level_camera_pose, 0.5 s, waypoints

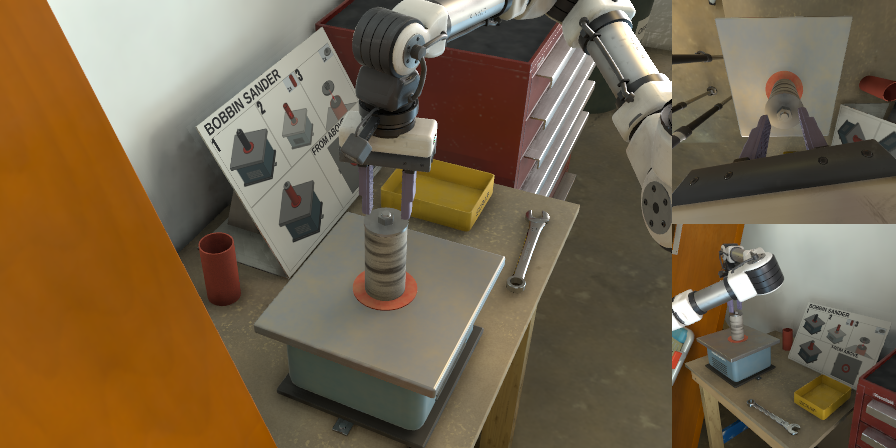R 49 585 795, 0 100 0, -97 0 26, 40. Base. Camera 877, -2 61 79, 100 3 0
R512646449500600500403500526040 B500500500

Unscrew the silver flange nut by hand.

R512649449500600500403500523000
